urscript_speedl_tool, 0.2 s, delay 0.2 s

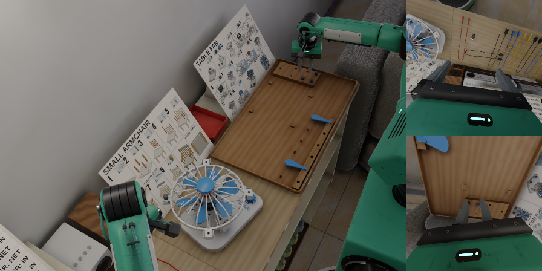R 286 1180 1303, 0 100 0, -97 0 23, 27. L -222 893 422, 0 100 0, -48 0 -88, 110. Base. Camera 1322, -8 76 64, 99 10 0

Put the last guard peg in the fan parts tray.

speedl(in_tool([0.175, 0.112, -0.055, -0.02, 0.02, -0.48]), a=5) # right
rq_move(192) # right
speedl(in_tool([0.000, 0.002, 0.000, 0.00, 0.00, 0.00]), a=5) # left
rq_move(0) # left
set_base([0.000, 0.000, 0.00])
